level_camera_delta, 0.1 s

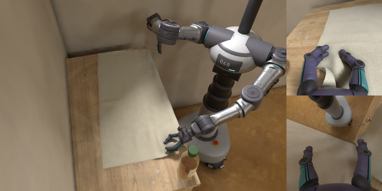R 130 877 1037, 42 91 -4, -76 33 -56, 83, tips 0 -49 96, 8 49 97, -8 49 97. L 101 899 456, -85 42 -31, -23 22 95, 20, tips 0 16 96, 8 -15 97, -8 -15 97. Camera 1790, 0 78 62, 100 0 0

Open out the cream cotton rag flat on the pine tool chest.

R500500500t500499500i500500500m500500500 L500502500500500499502t500502501i500500500m500500500
